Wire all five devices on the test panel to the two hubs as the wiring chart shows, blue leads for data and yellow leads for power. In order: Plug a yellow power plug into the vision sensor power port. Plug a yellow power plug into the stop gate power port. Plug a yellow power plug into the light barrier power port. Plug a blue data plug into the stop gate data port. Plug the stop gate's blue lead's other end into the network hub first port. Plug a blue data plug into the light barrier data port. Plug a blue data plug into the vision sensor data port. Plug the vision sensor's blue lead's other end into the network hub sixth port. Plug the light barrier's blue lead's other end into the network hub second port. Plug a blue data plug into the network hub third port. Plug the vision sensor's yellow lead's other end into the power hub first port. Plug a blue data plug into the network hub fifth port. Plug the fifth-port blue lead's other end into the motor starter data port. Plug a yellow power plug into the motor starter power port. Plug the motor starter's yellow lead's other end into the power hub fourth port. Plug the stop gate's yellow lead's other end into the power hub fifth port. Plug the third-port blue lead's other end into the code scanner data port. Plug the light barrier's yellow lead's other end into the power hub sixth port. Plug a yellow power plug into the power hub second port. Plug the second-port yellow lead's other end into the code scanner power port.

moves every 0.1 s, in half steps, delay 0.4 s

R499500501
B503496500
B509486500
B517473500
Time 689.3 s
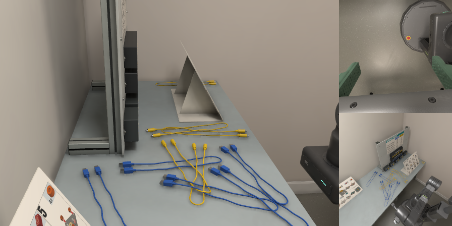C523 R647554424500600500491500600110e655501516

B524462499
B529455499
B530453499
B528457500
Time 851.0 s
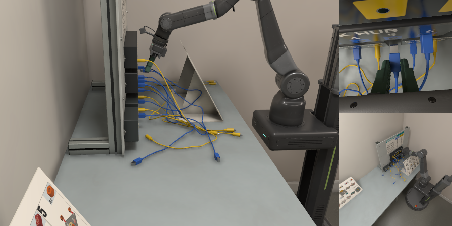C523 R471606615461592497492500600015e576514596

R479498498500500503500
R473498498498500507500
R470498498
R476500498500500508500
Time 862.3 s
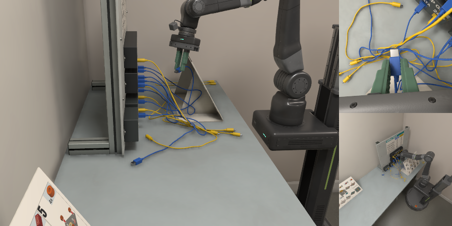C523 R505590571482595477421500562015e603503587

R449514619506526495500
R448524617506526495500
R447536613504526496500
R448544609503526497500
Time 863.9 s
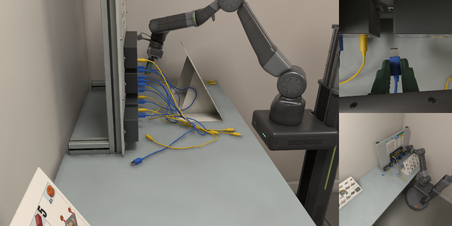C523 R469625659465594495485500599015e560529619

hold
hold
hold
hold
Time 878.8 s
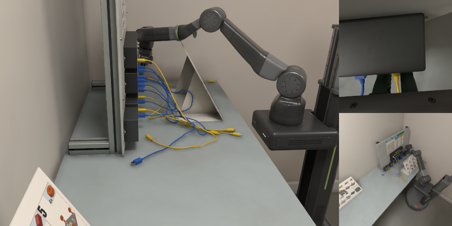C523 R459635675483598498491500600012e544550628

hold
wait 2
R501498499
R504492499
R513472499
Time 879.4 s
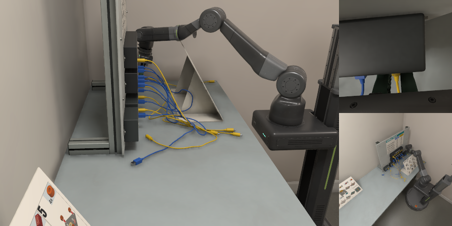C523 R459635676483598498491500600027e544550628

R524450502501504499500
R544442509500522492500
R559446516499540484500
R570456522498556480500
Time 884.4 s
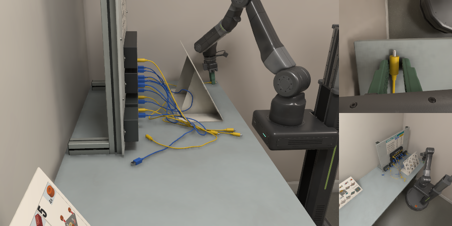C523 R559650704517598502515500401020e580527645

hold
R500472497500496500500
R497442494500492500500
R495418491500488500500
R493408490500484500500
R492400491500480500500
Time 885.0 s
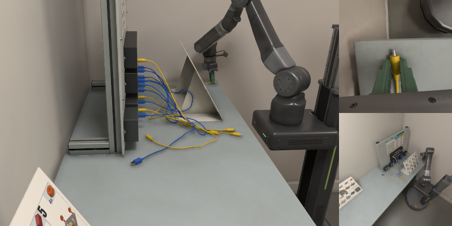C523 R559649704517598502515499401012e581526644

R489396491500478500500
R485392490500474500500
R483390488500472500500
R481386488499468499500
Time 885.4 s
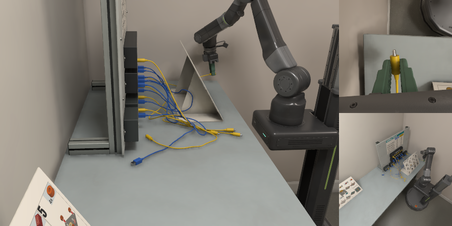C523 R558631702517599504525500403012e587518635

R475382488499466499500
R466384488500464500500
R458390490500460500500
R445400491500456500500
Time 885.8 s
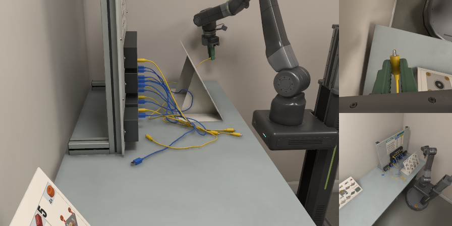C523 R554608700515599508544500410012e594511626

R431414493500452500500
R417434493500448500500
R405452495500446500500
R398468494500444500500
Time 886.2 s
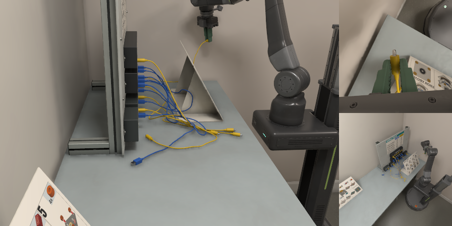C523 R548586698513598511565500424012e596509621

R396480491501442501500
R397488481501440501500
R400494473501440501500
R408502457500440500500
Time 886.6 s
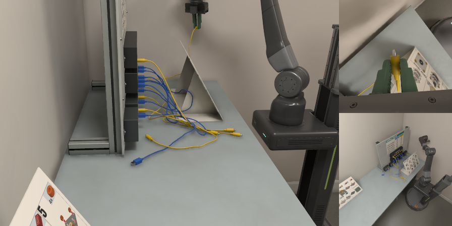C523 R530571697509598515589499454012e589512621

R418506442499438501500
R430506426499440501500
R443508413500442503500
R455510402500442503500
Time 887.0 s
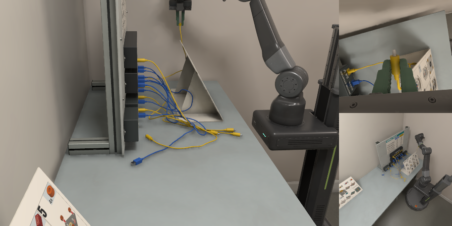C523 R505568693500598518600499502012e574520623

R464510397500444500500
R470508394500448500500
R472510392499448501500
R477510387499448501500
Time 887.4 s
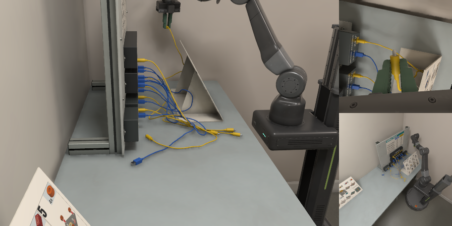C523 R490571677492598516589500546012e572519615

R480512388499450499500
R481512386499450499500
R481512386499450501500
R483510385499450501500
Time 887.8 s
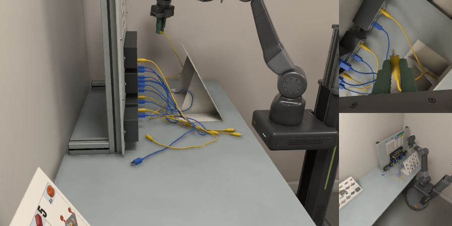C523 R483573654486598511564500577012e575515606

R483512388500452500500
R480516390500454500500
R476518399499458499500
R473520424499468499500
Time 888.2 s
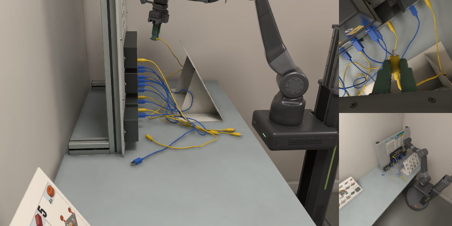C523 R478576629483598506530500595012e577513598

R475520452499480501500
R485512478499490501500
hold
hold
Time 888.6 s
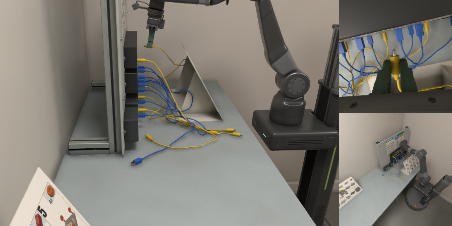C523 R474579609483599501501500600012e575514592

R501498501
hold
hold
hold
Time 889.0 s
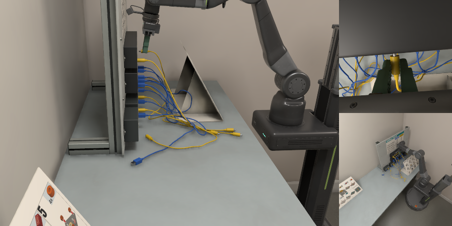C523 R470582602483599498491500600012e572516590

hold
R499498499
R496498498
R493500498500500503500
R490498498
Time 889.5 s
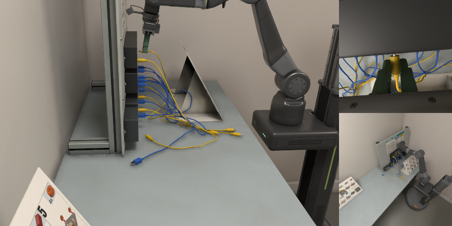C523 R470582602483599498491500600012e572516590

R489498500
R484500498
R479500498498500504500
R473500498500500508500
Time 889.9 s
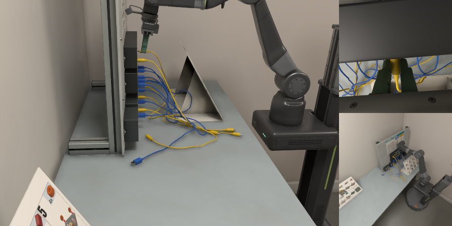C523 R468582602482598498491500600012e571517590

R475500496
hold
R490500498500500503500
R499498499500500500500
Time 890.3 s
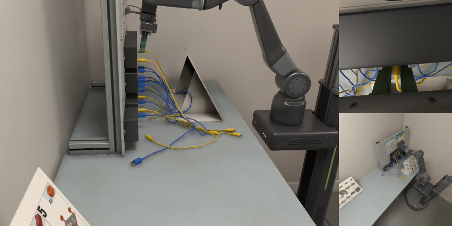C523 R466582602482598498491500600012e568519590

hold
R499498499
hold
hold
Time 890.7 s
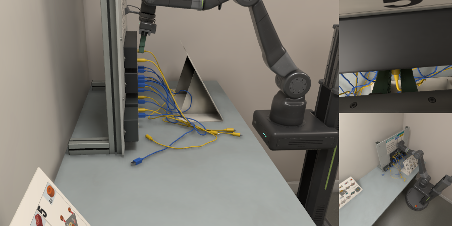C523 R466582602483598498491500600012e568519590

R499498499
R501498499500500500514
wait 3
R503494500
R511476500
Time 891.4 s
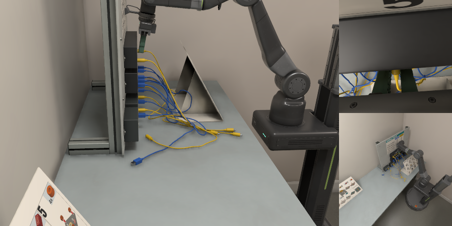C523 R466582602483599499491500600014e568519590

R520458498
R530454485500506503500
R539464469500510506500
R549480441500518508500
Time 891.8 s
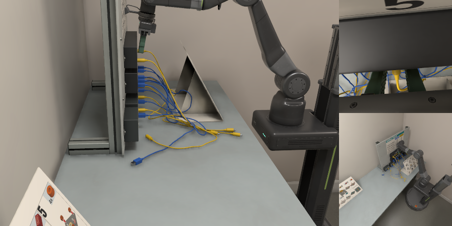C523 R466580602483599499491500600026e569518590

R555494418500526511500
R555504407501530513500
R556510404502530514500
R550518404504532516500
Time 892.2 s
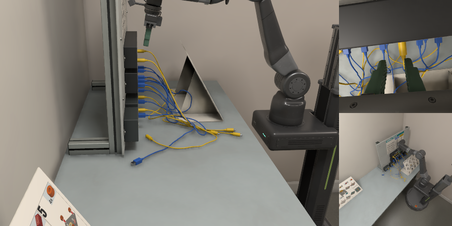C523 R474573595479598500499500600026e579512588

R546524405504532516500
R536536406504534516500
R527546409505534517500
R514560416506534519500
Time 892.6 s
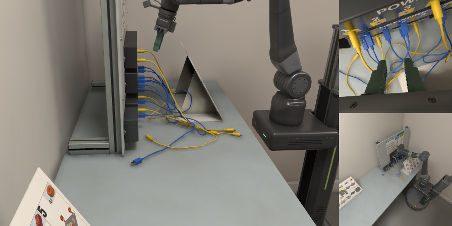C523 R486575575469595508522499597026e594506582

R503572424508534517500
R489584433509532516500
R481588441509530516500
R476592448509530516500
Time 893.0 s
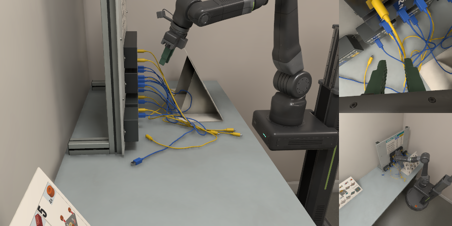C523 R491585555461590521546499589026e596507574

R473594454511528515500
R470598459512526513500
R469598466511524512500
R472602476508520509500
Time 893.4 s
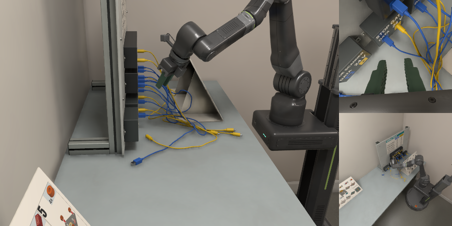C523 R488602543458584535563499577026e588512563

R479600489505514506500
R486584500
R494560505500500503500
R500530506
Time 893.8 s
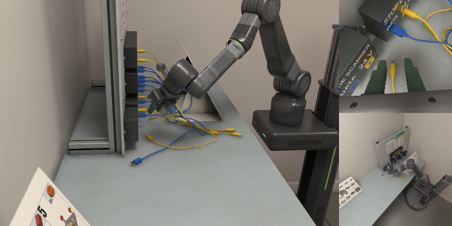C523 R481626534460576552578499562026e570532543

R501508504
hold
hold
hold
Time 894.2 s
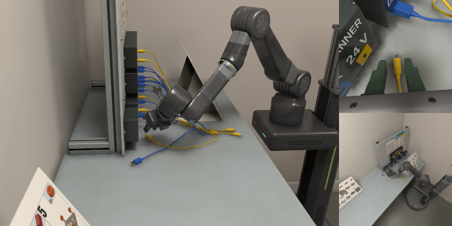C523 R479640534460574554580500560026e564540539

hold
hold
R501498504
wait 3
R500516506500502500500
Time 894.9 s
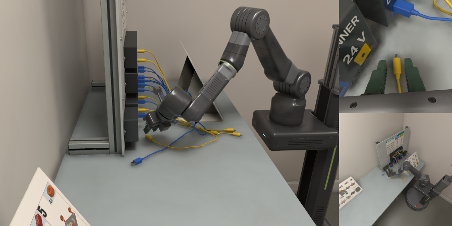C523 R478640534460574553580500560026e564540539

R497532511
R495536510
R498530507
R501516504
hold
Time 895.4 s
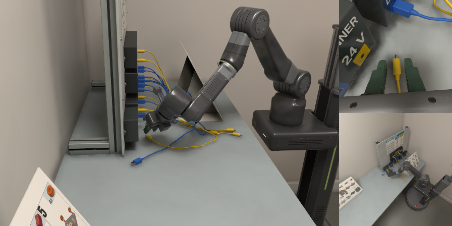C523 R478643535460574554580500560026e562542539

hold
R501498501500500500474
hold
hold
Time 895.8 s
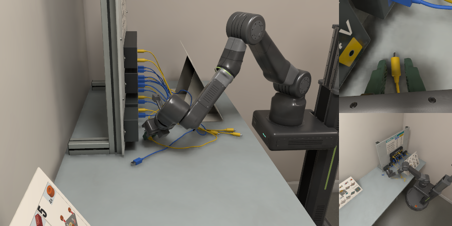C523 R477648536460574554580500559026e560544538

hold
hold
hold
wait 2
R501470501
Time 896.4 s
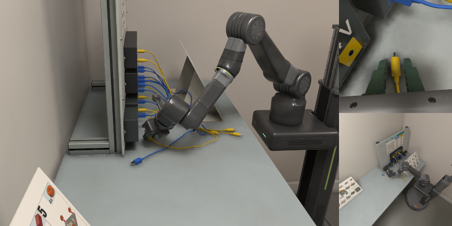C523 R477648536460574554580500559013e560544538

R501440504500498500500
R501416507500494500500
R501406510500492500500
R501398513500492500500
R501392516500492500500
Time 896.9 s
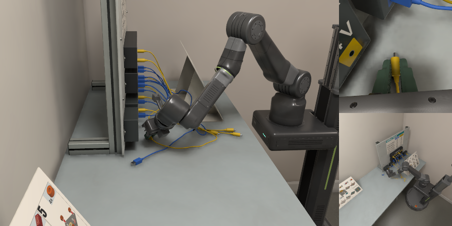C523 R477644536460574554580500560012e562541540

R499386517500490500500
R501382518501488501500
R502378523501486501500
R505376528501484501500
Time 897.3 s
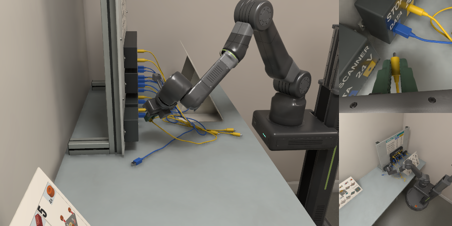C523 R477627537457574552577500564012e568532545

R506378538501482501500
R508384550501478501500
R509398568501474501500
R507414584501470501500
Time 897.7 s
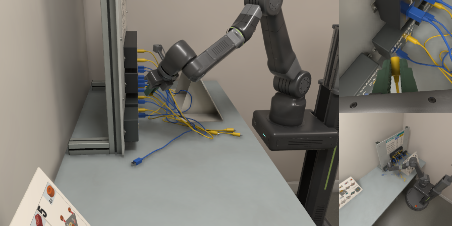C523 R477598542452574547570500572012e580518557

R502438599500470503500
R498456609500470503500
R496472616501468501500
R495484617501468501500
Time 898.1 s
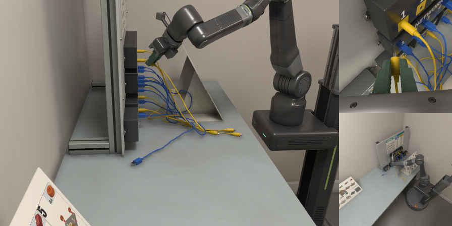C523 R479575554443573538556500583012e593508571

R492492617500470500500
R489498617500470500500
R486508614501470499500
R485518604501470499500
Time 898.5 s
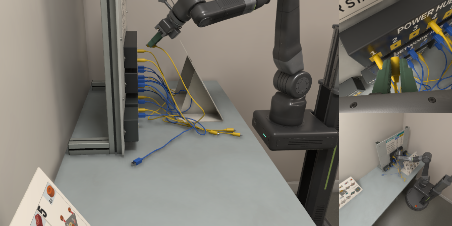C523 R478567577435572524534500594012e604503584

R483538587500468497500
R482552569502470496500
R476554542502478496500
R474546519500486497500
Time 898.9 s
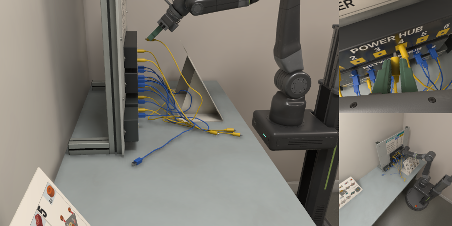C523 R475567599432572510515501599012e605503589

R483526505
hold
hold
hold
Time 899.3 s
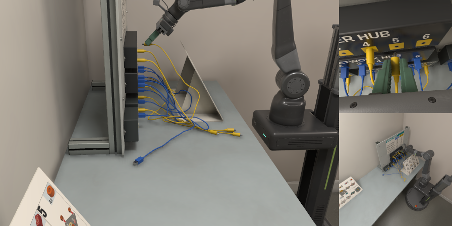C523 R470577614433574496495500600012e596505594

hold
R501500499
R503500497
hold
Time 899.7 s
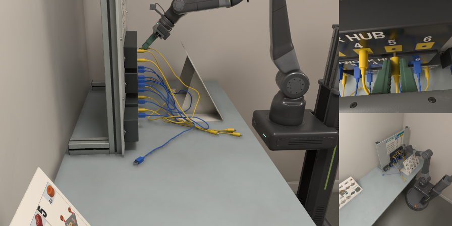C523 R468580615433574494492500600012e592506595

hold
hold
R499498499
R496496498501498501500
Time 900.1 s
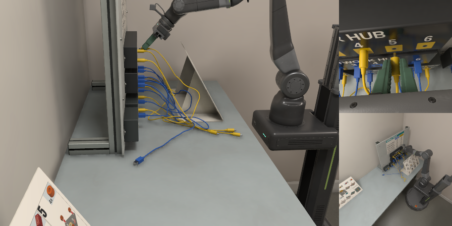C523 R468581615433574494492500600012e592506595

R492498497
R490498498
R489498500
R487498498
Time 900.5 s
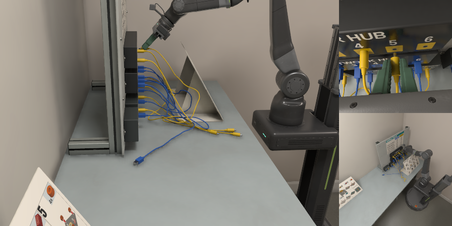C523 R467581615433574494491500600012e592507595

R480498497500500506500
R472498496500502508500
R475498496
hold
